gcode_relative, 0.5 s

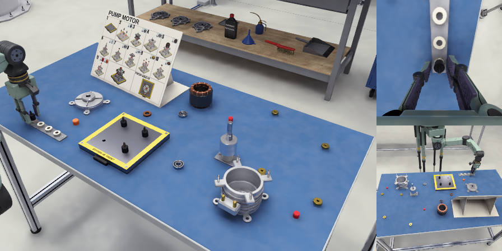R 705 267 40, 0 0 -100, -96 29 0, 34. Base. Camera -122 -608 796, 75 25 -61, 31 -95 0

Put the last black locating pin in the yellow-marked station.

G91 G1 X0.0 Y0.2 Z-0.6 A0.0 B0.0 C0.0 S12.3
